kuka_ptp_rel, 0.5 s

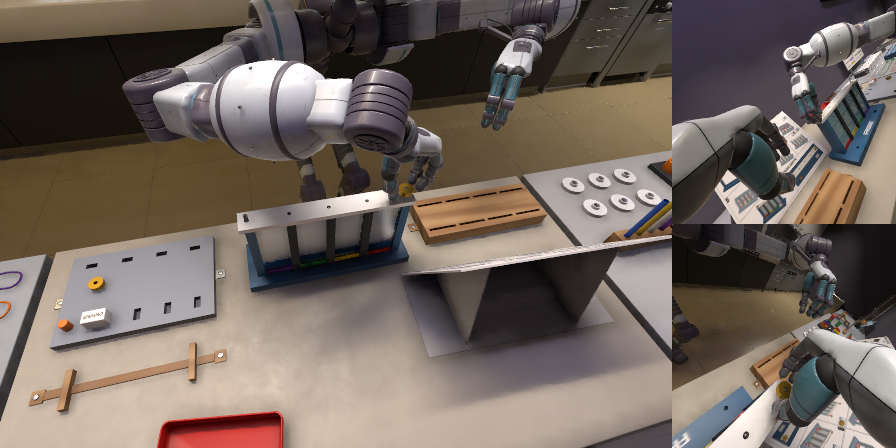R joints -42 137 96 85 130 -83 -57, 753 -128 197, 1 3 -100, -22 97 3, 39, tips 21 28 153, 30 88 155, 6 88 154. L joints 146 67 -89 125 88 -39 21, 682 124 243, 32 -32 -89, -62 64 -45, 31, tips 21 -32 153, 30 -83 155, 6 -84 155. Torso joints 282. Camera 1136 -459 669, -57 27 -78, 40 91 2

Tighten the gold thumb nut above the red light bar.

R: PTP_REL {A1 -1.67, A2 5.42, A3 1.75, A4 -7.53, A5 2.82, A6 -13.67, A7 -17.72}
R: GRIP(33.0)
R: SET_thumb({thumb_x 0.0, thumb_y 3.6, thumb_z 0.0})
R: SET_index({index_x 0.0, index_y -5.0, index_z 0.0})
R: SET_middle({middle_x 0.0, middle_y -3.9, middle_z 0.0})
L: PTP_REL {A1 -0.16, A2 -0.05, A3 -0.14, A4 0.05, A5 -0.28, A6 0.13, A7 0.15}
SET_torso({t1 1.9})
